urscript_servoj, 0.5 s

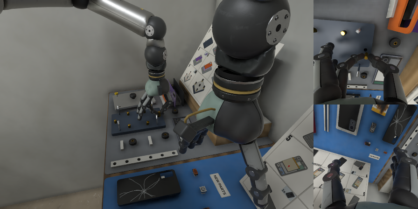R joints 120 47 -124 133 -68 8 82, 398 -220 193, 0 0 -100, 0 100 0, 126, tips 0 -75 145, 23 74 147, 0 74 147, -23 74 147. L joints 89 31 -112 92 -67 -2 -53, 534 174 44, 0 0 -100, 91 -41 0, 5, tips 0 13 144, 23 -81 144, 0 -10 146, -23 -81 144. Torso joints 755. Base. Camera 188 -349 464, 46 71 -53, 82 -57 -5
servoj([2.1003, 0.8128, -2.1613, 2.3191, -1.1924, 0.1338, 1.4256]) # right
rq_move(0) # right
set_thumb([0.000, -0.075, 0.145]) # right
set_index([0.023, 0.074, 0.147]) # right
set_middle([0.000, 0.074, 0.147]) # right
set_ring([-0.023, 0.074, 0.147]) # right
servoj([1.5459, 0.5378, -1.9624, 1.6058, -1.1629, -0.0396, -0.9233]) # left
rq_move(244) # left
set_thumb([0.000, 0.013, 0.144]) # left
set_index([0.023, -0.081, 0.144]) # left
set_middle([0.000, -0.010, 0.146]) # left
set_ring([-0.023, -0.081, 0.144]) # left
set_torso([0.755])
set_base([0.000, 0.000, 0.0000])

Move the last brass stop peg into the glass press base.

servoj([1.5450, 0.5561, -1.9675, 1.6006, -1.1563, -0.0382, -0.9473]) # left
rq_move(255) # left
set_thumb([0.000, 0.009, 0.142]) # left
set_index([0.023, -0.080, 0.144]) # left
set_middle([0.000, -0.001, 0.143]) # left
set_base([0.000, 0.000, -0.0003])
